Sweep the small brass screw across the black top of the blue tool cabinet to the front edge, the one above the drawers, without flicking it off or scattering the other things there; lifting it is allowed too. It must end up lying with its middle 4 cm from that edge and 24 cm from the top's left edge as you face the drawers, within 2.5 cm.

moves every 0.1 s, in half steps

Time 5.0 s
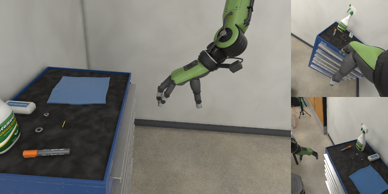C532 R530582377500600500400500505096t515488623i521606624m504606625r487607622e576475416

hold
Rm500498500
Ri498500500m500481499r500489501
Ri496500500m500456485r500458494
Ri495500500m502445462r502437467
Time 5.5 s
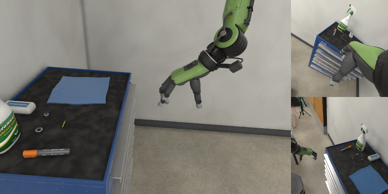C532 R530582377500600500400500505086t515488623i518605624m504572617r487577620e576475416

Rm502459456r503449447
Ri498500500m502482469r502478457
Rr501496479
Rm500499494r500499493
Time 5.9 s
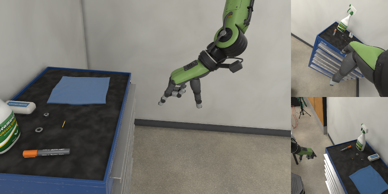C532 R530582377500600500400500505071t515488623i516605624m506543579r490540570e576475416

Rt500501500i500499500m500500495r500500495
R497494505499502504500t500509501i500491501
R492488511498504510500t500513501i500489501
R488478520496506518500t500514499i499485495
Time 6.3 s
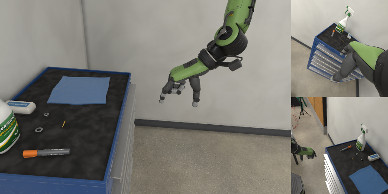C532 R528580379495600499400495507056t515498624i516595625m506543574r490540566e580476418

R480472529494508527500t500512493i500486489
R475468534496512532500t500513486i501486483
R471470531498514532500t500511485i501489488
R464474527500516533500t501512489i501490494
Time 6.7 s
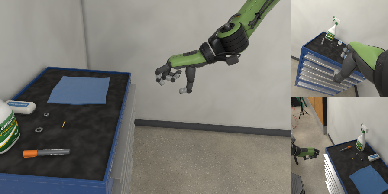C532 R521573385472596497405473517030t516514610i516576608m506543574r490540566e605495425

R458476524500516533500t501511495
R453476521500518531500t501507497i501495498m500500499r500500499e563656460
R445478522502522529500t500502499i500496500m500500501r501500500e531664439
R431478521503526525500t500501500i500497500r501500500
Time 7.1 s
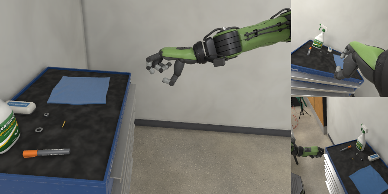C532 R510568391452588503417453530019t516523606i517570607m506543574r490540566e620528418

R415476518502526521500m500500501r500500501
R402478513500524512500t500502500i500498500r499500500
R396476512499522504500t501509497i502490496m500500497r499500498
R394474511497518495500t500501500i500499500m500500499r500500499
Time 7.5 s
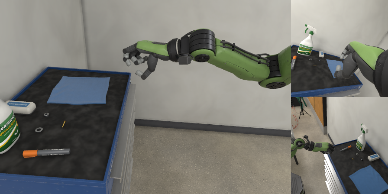C532 R489563393448584512427448544010t517528605i518563606m506543573r490540565e604559395

R398474512496514491500i500502501r500500501
R400474512495510487500t500497501m500500502r500500501
R402472513493508482500
R402472511492506478500
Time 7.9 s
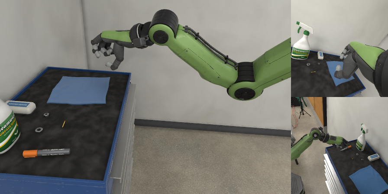C532 R466558394459591511424460551015t517526606i518568608m506543574r490540566e574561378

R402472509491502476500
R407470508488500477500
R411470509488500477500
R421470507488498479500
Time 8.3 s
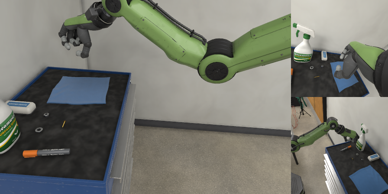C532 R446552393476597502418479553015t517526606i517568608m506543575r490540566e547543370

R432468505489496482500
R445470501491496486500
R459474502492496490500
R471480500493498493500
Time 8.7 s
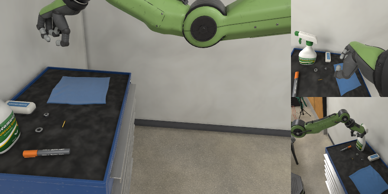C532 R435546392487599495414491551015t517526606i517568608m506543575r490540566e533520366

R484484501496498497500
R491492502498500500500
hold
hold
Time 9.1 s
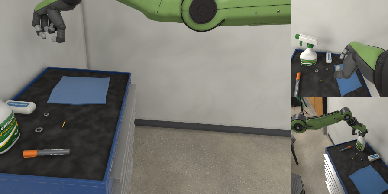C532 R433545392488599493414493550015t517526606i517568608m506543575r490540566e530511366

hold
hold
R502502500
R500508500e500510500
